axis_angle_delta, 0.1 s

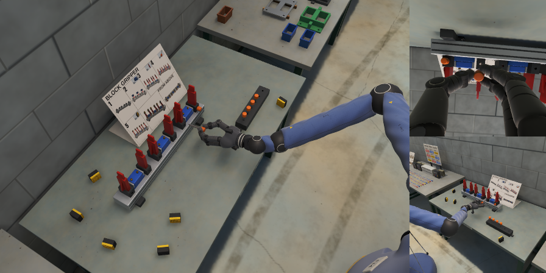R 953 -217 119, 93 25 -26, -26 96 -2, 9, tips 0 -18 176, 15 13 178, -15 15 178. Base. Camera 299 433 1379, 41 -41 -82, -70 -71 0

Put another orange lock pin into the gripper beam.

position: 0.6 0.6 -2.1; rotation: 0.67 -0.72 -0.16 2.1; gripper: 0.0; thumb: 0.0 1.0 -0.3; index: 0.0 -0.8 -0.3; middle: 0.0 -0.8 -0.3
